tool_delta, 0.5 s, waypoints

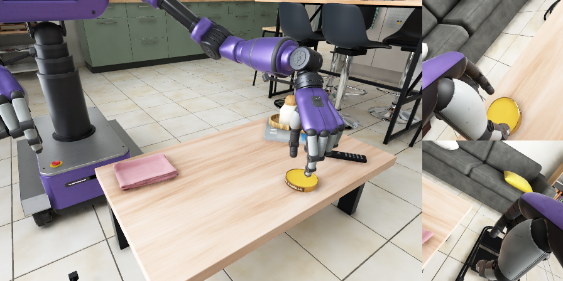R -507 375 680, 28 95 -12, 54 -25 -81, 44, tips 27 33 217, 27 131 220, 11 76 130, -17 70 116, -37 68 104. L 306 493 766, -3 100 1, -15 -1 99, 56, tips 26 -25 217, 26 -139 219, 11 -76 130, -17 -70 116, -38 -69 104. Camera 584, 0 48 88, 100 0 0

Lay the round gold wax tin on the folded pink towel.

R488504494500500501501t500499500i500500500m500500500r500500500l500500500 L489496503501497499501t500500500i500500500m500500500r500500500l500500500
